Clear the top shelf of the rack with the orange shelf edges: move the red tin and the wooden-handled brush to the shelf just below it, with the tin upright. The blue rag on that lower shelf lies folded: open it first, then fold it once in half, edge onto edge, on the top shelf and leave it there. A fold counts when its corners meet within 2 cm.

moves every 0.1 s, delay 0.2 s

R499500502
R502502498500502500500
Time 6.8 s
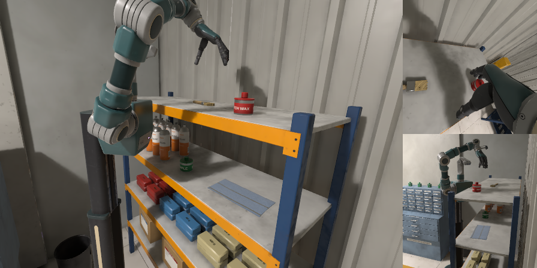C513 R509474457500600500599500489096t515488623i521606624m504606625r487607622l472604602e459458388

R508505491500504500500
R515508482500507500500
R522512474500509500500
R526514470500511500500
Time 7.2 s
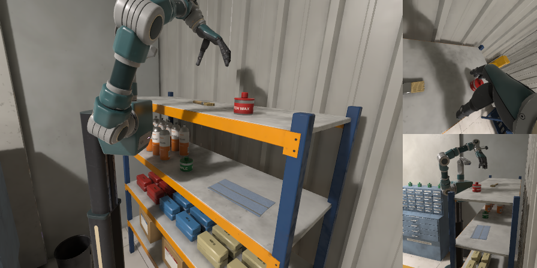C513 R511476454499600500599501485096t515488623i521606624m504606625r487607622l472604602e459458387

R528515468500512499500
R528515469499512499500e504507488
R527515469499512500500
R526514470500512500500
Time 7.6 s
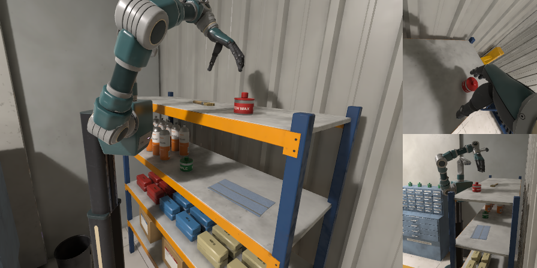C513 R523482441500600500595500469096t515488623i521606624m504606625r487607622l472604602e462462380

R525514472500511499500
R520511477500509499500
R514508484499507500500
R506503492499504500500
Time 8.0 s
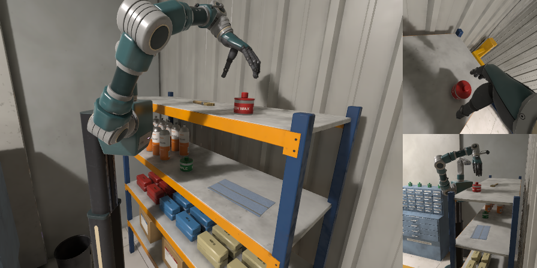C513 R535488428500600500589500454096t515488623i521606624m504606625r487607622l472604602e465465376

R501501499
hold
hold
hold
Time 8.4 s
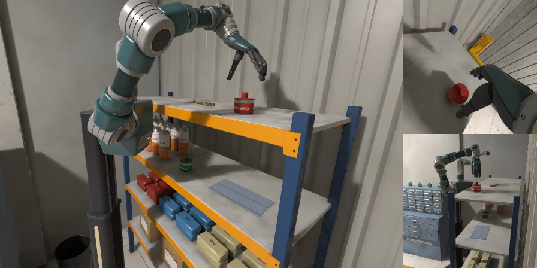C513 R538490424500600500586500450096t515488623i521606624m504606625r487607622l472604602e466466375

hold
hold
R498499503
hold
R498499503
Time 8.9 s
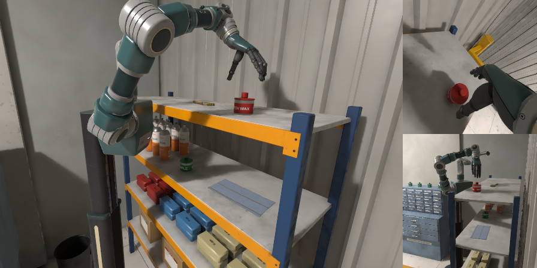C513 R538490424500600500586500450096t515488623i521606624m504606625r487607622l472604602e466466375

hold
hold
R499510500e499501495
R499521498t500501500r500499500l500499500e499504490
R499528498i500499500m500499500
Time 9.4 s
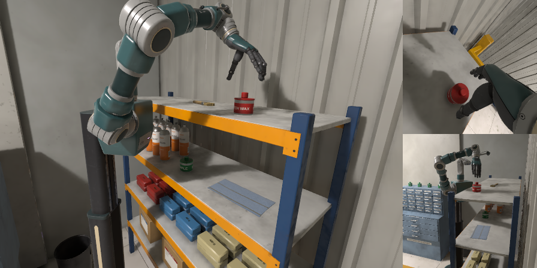C513 R538490425500600500586500450096t515488623i521606624m504606625r487607622l472604602e466466375

R500531498t500502501i500498501m500497500r500498500l500499501
R500531500r500498500
R499528501t500502501i500498501m500497500r500497500l500498501
R498524502r500498500
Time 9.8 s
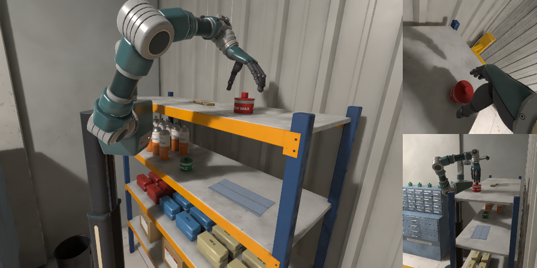C513 R538502423500600500586500450096t515489623i521604625m504605625r488605622l472603603e468470370

R498519502
R499511502l501498501e500502498
hold
hold
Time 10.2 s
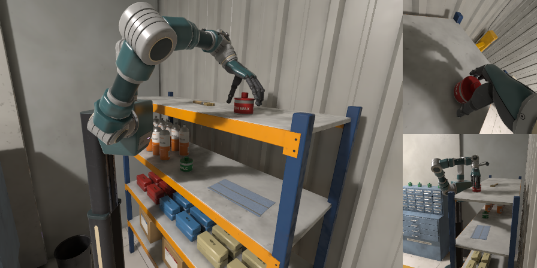C513 R538511423500600500586500450096t515491624i521603625m504603625r488603622l472601604e469472368

hold
Rt500503500i500499500m500497500r500498500l500487505
Rt500509500i500493500m500492500r500492500l500485505
Rt500512500i500489500m500488500r500488500
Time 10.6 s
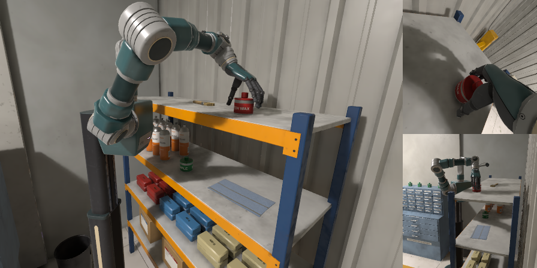C513 R538512423500600500586500450095t515492624i521602625m504602625r488602622l473597606e468472368

Rt500512500i500489500m500488500r500488500
Rt500512500i500489500m500488500r500488500
Rt500506500i500490500m500495500r500495500
Rt500505500i500497500m500495500r500495500
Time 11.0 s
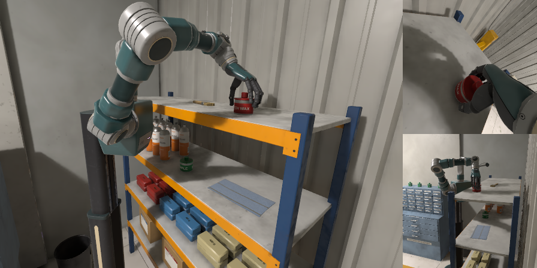C513 R538512423500600500586500450071t515504624i521590626m504590625r488590622l473585609e468472368

Rt499500500i500501500m500499500r500496500l500499500
Rt500509500i500498500m500498500
Rt501517499i500492500m500496500
Rt501523497i500489499m500494499
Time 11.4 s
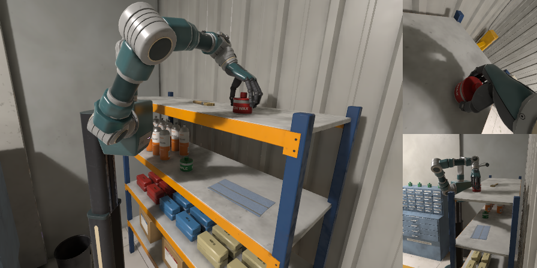C513 R538512423500600500586500450064t515507624i521586626m504587625r488582622l473584610e468472368

Rt501521498m500492499r500497500
Rt501522497i499488499m500490499l500498500
Rt500521497
Rr500496499
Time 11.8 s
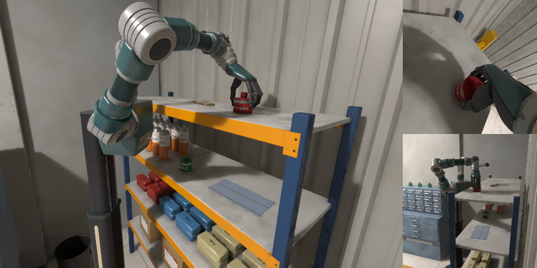C513 R538512423500600500586500450060t516511624i522584625m504587625r487582622l473583610e468472368

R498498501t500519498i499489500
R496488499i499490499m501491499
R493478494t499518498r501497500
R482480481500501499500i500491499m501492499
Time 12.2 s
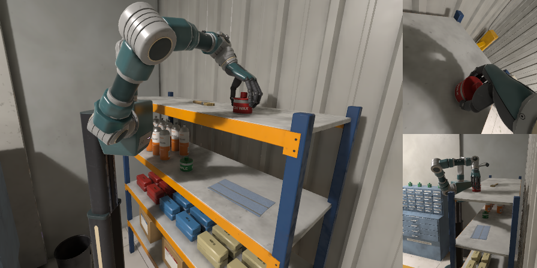C513 R538511423500600500586500450060t516510624i521584626m503586626r487581621l473581610e468471368

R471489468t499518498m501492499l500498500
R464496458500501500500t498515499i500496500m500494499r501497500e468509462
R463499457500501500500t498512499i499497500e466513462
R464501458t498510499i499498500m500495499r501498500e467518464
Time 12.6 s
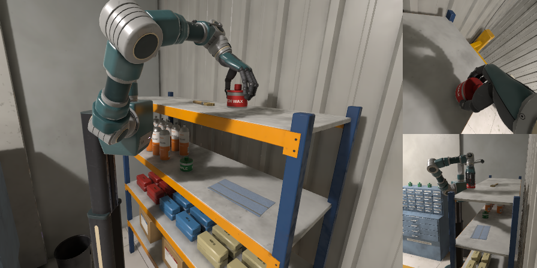C513 R528505410501600500586499449057t516511625i521581625m504585626r487582622l473580610e458473357

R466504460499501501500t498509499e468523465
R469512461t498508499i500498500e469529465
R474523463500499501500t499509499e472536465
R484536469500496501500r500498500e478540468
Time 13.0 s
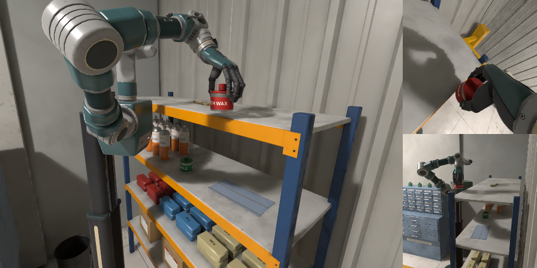C513 R515507394501600500585499448058t515510624i521581625m504585625r488582622l473580610e447479345

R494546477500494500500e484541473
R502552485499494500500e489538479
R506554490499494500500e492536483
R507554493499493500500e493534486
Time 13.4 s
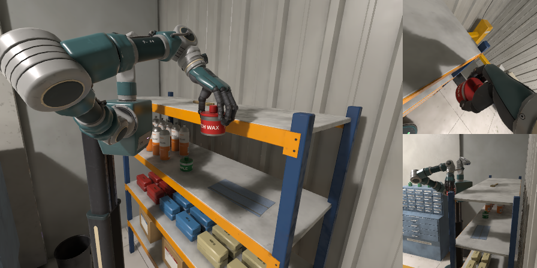C513 R510523381500600501588500453058t515510624i521581625m504585625r487582622l473580610e438495332

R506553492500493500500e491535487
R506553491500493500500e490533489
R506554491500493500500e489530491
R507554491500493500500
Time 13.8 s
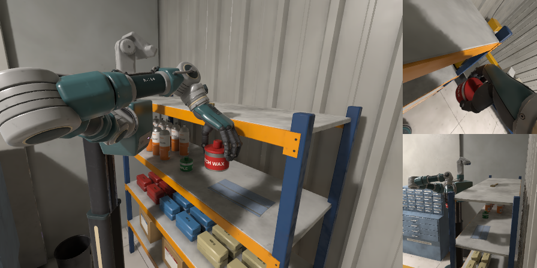C513 R514549376500600500593500464058t515510624i521581625m504585625r487582622l473580610e435512325

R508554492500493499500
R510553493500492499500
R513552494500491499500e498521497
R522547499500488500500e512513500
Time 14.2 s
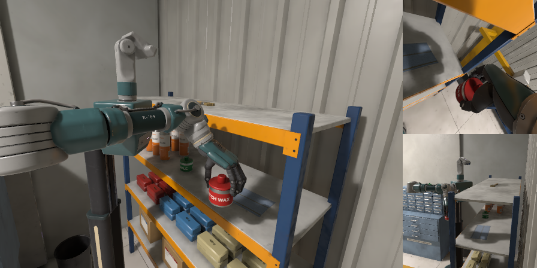C513 R517570373500600500596500473058t515510624i521581625m504585625r487582622l473580610e432520323

R532540505500485500500
R541528512499482499500
R544518516500481499500
R546508519500481499500
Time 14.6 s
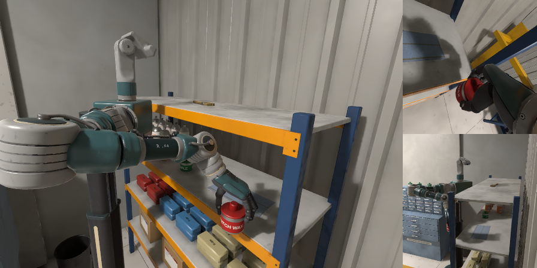C513 R530590374499600500600501495058t515510624i521581625m504585625r487582622l473580610e442524324

R546504520500481498500e542489516
R543505519500482498500
R536509516500485499500
R522513511500491499500
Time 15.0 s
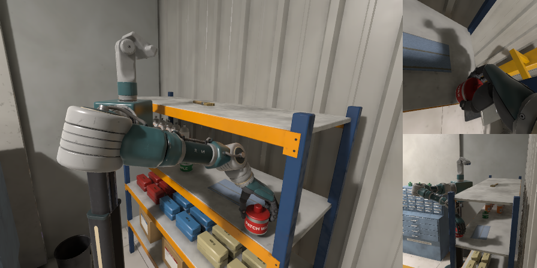C513 R546594380499600500598501520058t515510624i521581625m504585625r487582622l473580610e456521329

R510513506
R502508502
hold
R499500502500500500500
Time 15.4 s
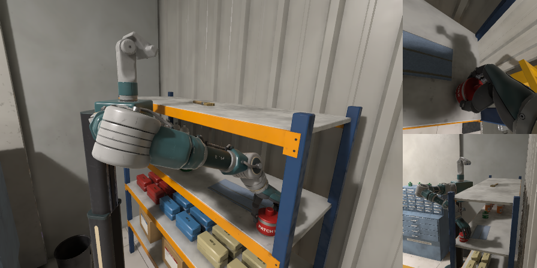C513 R555600384500600500595500531058t515510624i521581625m504585625r487582622l473580610e467522334

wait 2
R499500501t500507500i499499500m500496500
Rt500502500i500499500m500499500r500499500
Rt500499500i500501500m500501500r500501500l500501500
Rt500499500i500502500m500501500r500502500l500502500
Rt500498500i500503500m500502500r500503500l500503500
Rt500498500i500503500m500503500r500503500l500503500
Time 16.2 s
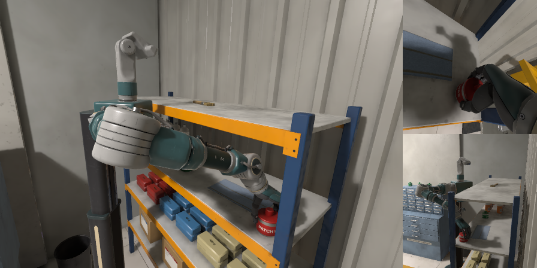C513 R555600384500600500595500531060t515509624i521582625m504586625r487583622l473580610e467522334

Rt500494500i500507500m500506500r500507500l500507500
Rt500490500i500512500m500511500r500511500l500511498
Rt500491500m500508500r500510500l500510497
Rm500504500l500508497
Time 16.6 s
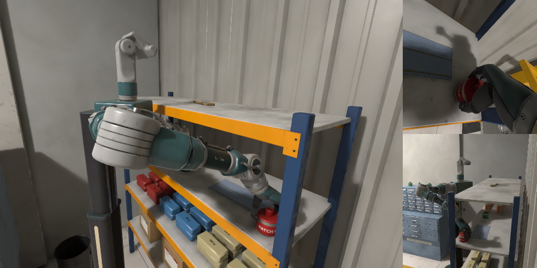C513 R555600384500600500595500531069t515505624i521587626m504591625r487588622l472587610e467522334

hold
hold
hold
hold
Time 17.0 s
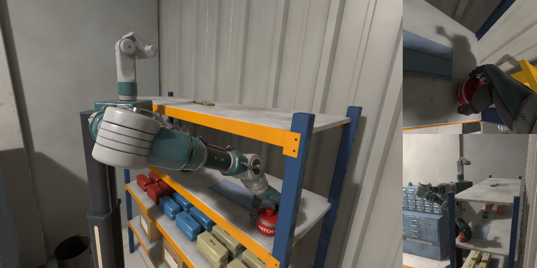C513 R555600384500600500595500531084t515497624i521596625m504597625r487596622l472597606e467522334

R498493502501500497500t500497500i500503500m500502500r500503500l500503499
R498486501502500493500t500498500
R496482500503500489500t500496500i500505500m500504500r500505500l500504498
R495481500504500487500t500498500i500502500m500502500r500502500l500503499
R494484501505500485500t500497500i500502500m500503500r500503500l500503498
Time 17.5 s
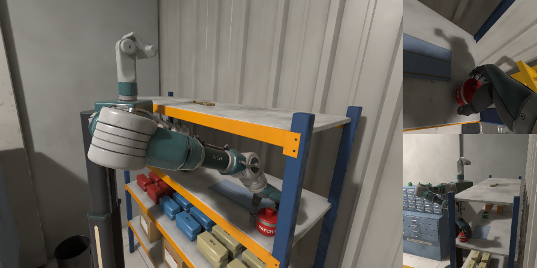C513 R555597384505600501595495531088t515495624i521598625m504598625r487599622l472598606e464522333

R494487500506500483500
R489489499506500483500
R482490496505500485500
R472493493503500490500
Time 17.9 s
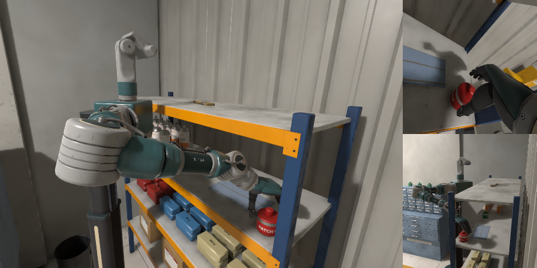C513 R554590383529595509591469529095t515492624i521602625m504601625r487602622l472601604e450529326

R465495491
R468496492
R476498495
R488500499500499500500
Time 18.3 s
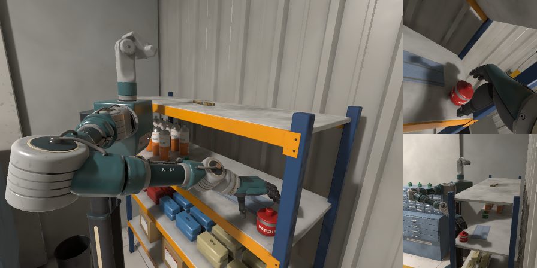C513 R544587380540591513586458528095t515491624i521602625m504602625r487602622l472601604e437533323

R496500501
hold
hold
R490500500499500503500t500503500i500498500m500498500r500498500l500498501
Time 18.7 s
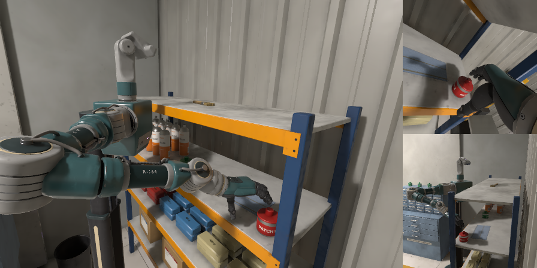C513 R538586378540591513586458528095t515491624i521602625m504602625r487602622l472601604e430533322

R481500498498499505500t500506501m500499500r500494500l500496502
R476499498497498506500t500503500m500498500r500499500
R475500498497498507500t500505500i500496500m500495500r500496500l500495503
R476500498498498508500t500504500i500495500r500496500l500497502
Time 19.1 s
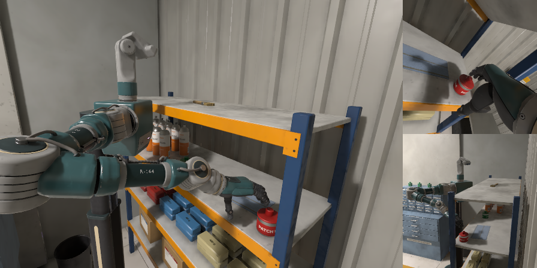C513 R533586377536593512588462530090t515495625i521599626m504601625r487599622l472599605e425533322

R476500498498498508500t500505500m500495500r500496500l500495502
R476499499497497507500t500505500i500496500m500495500r500496500l500498501
R475498499497497507500i500496500m500495500r500496500l500497501
R475496500497498507500t500504500i500496500m500495500l500497501
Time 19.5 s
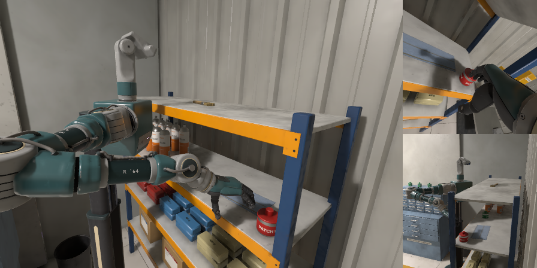C513 R522587376525596509590473534079t515500625i521594626m504595625r487595622l472593608e417534322

R474493501497498507500t500504500i500496500m500495500r500496500l500494502
R474486503497498507500t500504500i500496500m500495500r500496500l500495501e483506504
R474478506497498508500t500504500i500496500m500495500r500496500l500496501e486508503
R477465511498497506500t500504500i500496500m500495500r500496500l500498500
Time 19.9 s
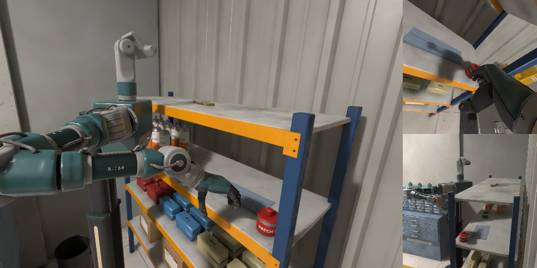C513 R511584375515599506591484538069t515505625i521590626m504589625r487591622l472589609e410536323

R482455515499498504500i500496500r500496500
R488449518499499503500t500505500m500499500r500496500
R492447520499499502500t500501500r500499500
R494447520t500505500i500498500m500498500r500499500
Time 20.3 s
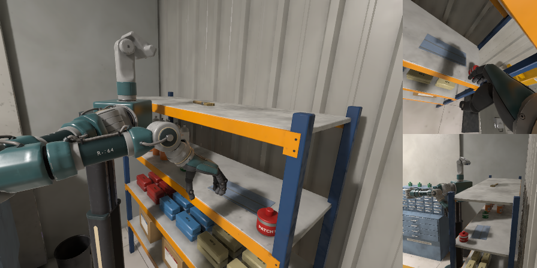C513 R502569379508600504591491541060t515509624i521585626m504584625r487586622l472586609e410536323

R493447519500499501500t500499500i500499500m500499500
R493446519500499501500
R493446520500499501500m500501500
R493447520500499501500
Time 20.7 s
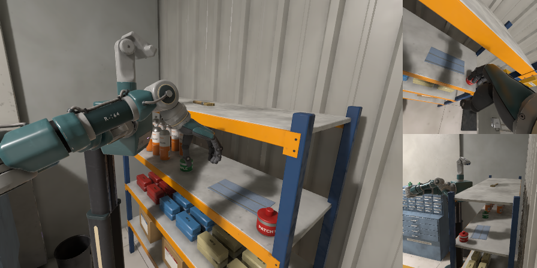C513 R500550385507600503590493542055t515513625i521583626m504583625r487584622l472586609e418531322

R492448520500499501500e524470505
R492449523500499501500e524466508
R493451528500499501500e525463511
R495459537500498501500
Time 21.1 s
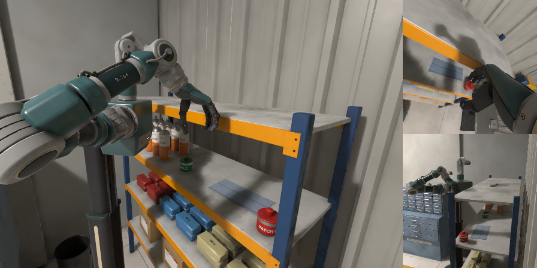C513 R497527393505600503590494543058t515510624i521583626m504583625r487584622l472586609e430519323

R497468545499498501500
R499479551
R500489555500499501500e527464524
R501496556e525467527
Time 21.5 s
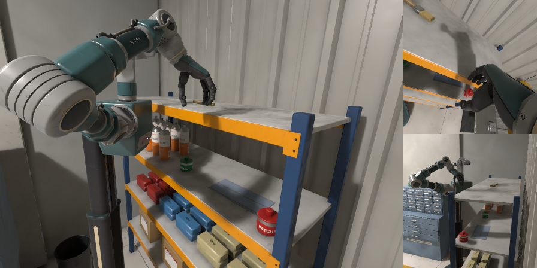C513 R495509410504600501589496545058t515510624i521583626m504583625r487584622l472586609e446498332

R501500556500499500500e526469530
R501501557500499500500e527471534
R502501557e525472537
R502502557500499501500e523474540
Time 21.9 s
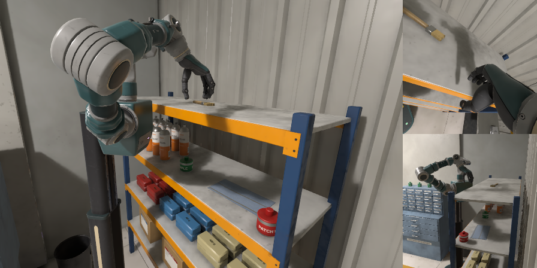C513 R495507430503600501589497546058t515510624i521583626m504583625r487584622l472586609e455487342

R502502557e522476543
R501501557500499500500e520478545
R501501556500499500500e518481547
R501501556500499500500e515483548
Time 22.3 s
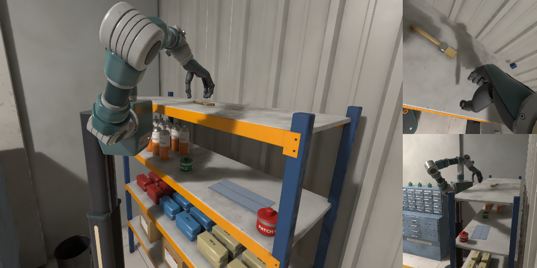C513 R497508454502600501588498547058t515510624i521583626m504583625r487584622l472586609e465475361

R502502556e513486550
R502502557500499500500e512490551
R502501556e510493552
R501501555500499500500e507496551
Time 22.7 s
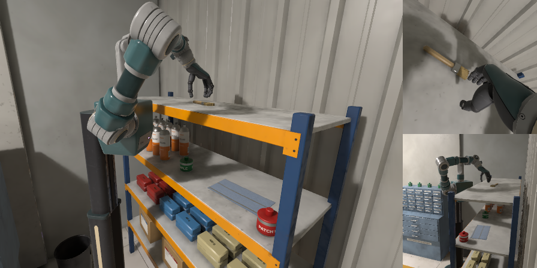C513 R498508477501600500587499548058t515510624i521583626m504583625r487584622l472586609e471467382

R501501551501499500500e505498547
R500501540501499500500e502500537
R500501527e497498526
R499500513500500500500e496497513
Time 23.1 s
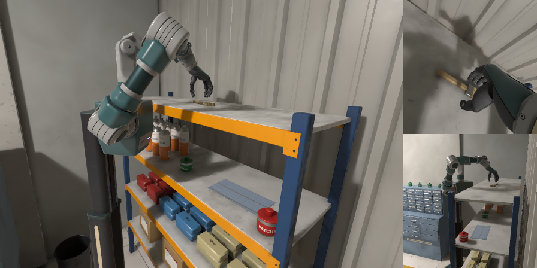C513 R499508500500600500587500550058t515510624i521583626m504583625r487584622l472586609e474465404

Re498498504
R499500499
hold
hold
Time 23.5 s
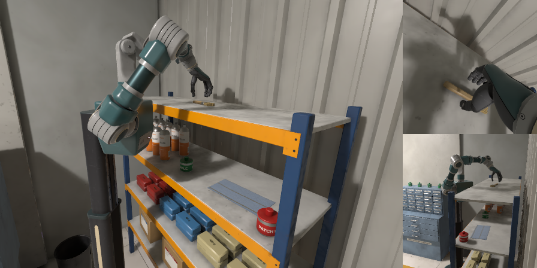C513 R499509508500600499587500550058t515510624i521583626m504583625r487584622l472586609e473464412

hold
hold
R498499500
hold
hold
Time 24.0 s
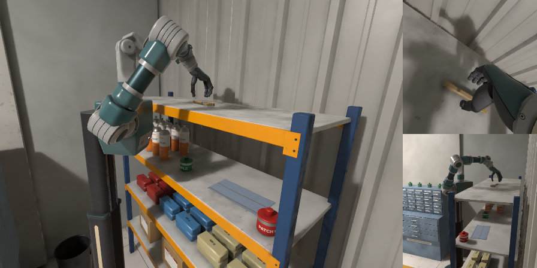C513 R499509507500600500587500550058t515510624i521583626m504583625r487584622l472586609e473464412

R498500500
hold
R498503500t500502500i500499500m500499500r500497500l500498500
R499509499t500508500i500496500m500498500
R499513499t500501500i500500499m500499500r500496500l500496500
R499515499t500507500i500496500m500497500
R499514500t500501500i500498500r500498500l500499500
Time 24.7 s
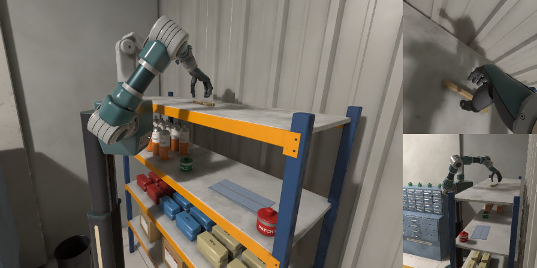C513 R499511507500600500587500550052t515514625i521581626m504582625r487582622l472584609e474464411

R499513500t500504499m500499499l500499500
R498509500t501510498i500494499m500496499
R498504500t500498500i500499500m500498500
Ri500501500
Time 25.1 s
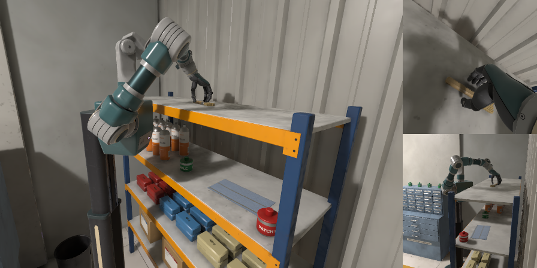C513 R499517507500600500587500550047t515518624i521578625m504580625r487580622l472582609e475465411

hold
R499500501
hold
hold
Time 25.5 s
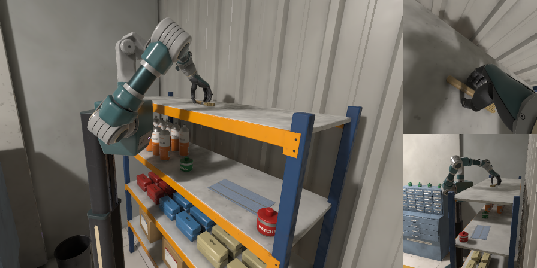C513 R499517506500600500587500550048t515516624i521578625m504578625r487580622l472581609e475465411

R499500501
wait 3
R499501500
R499502500
hold
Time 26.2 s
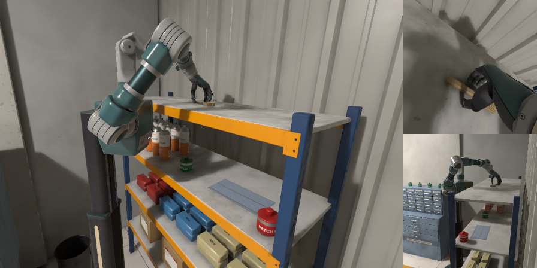C513 R499518507500600500587500550048t515515624i521578625m504578625r487580622l472581609e475465411

hold
R498502501e498499500
R498503501e498499500
hold
